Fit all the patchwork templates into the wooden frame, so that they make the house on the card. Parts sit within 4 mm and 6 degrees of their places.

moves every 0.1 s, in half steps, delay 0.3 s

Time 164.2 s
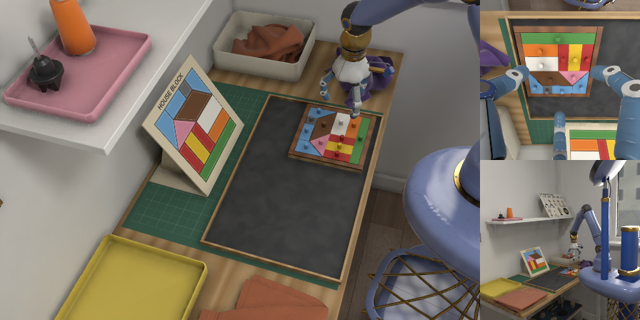C551 R554733482500600500423500436091t500447647i546527647m454526647e592619430

hold
hold
hold
hold
hold
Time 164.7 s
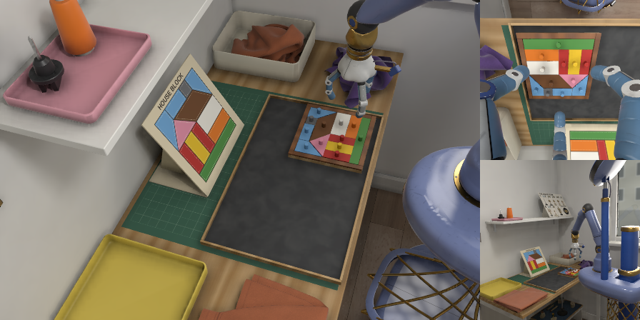C551 R556733482500600500423500436091t500447647i546527647m454526647e593618430

hold
hold
hold
hold
hold
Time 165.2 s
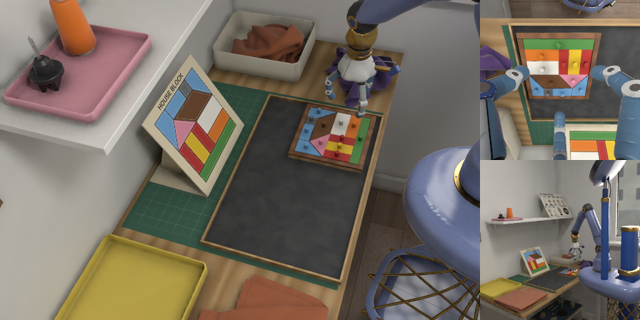C551 R556733482500600500423500436091t500447647i546527647m454526647e593618430

done
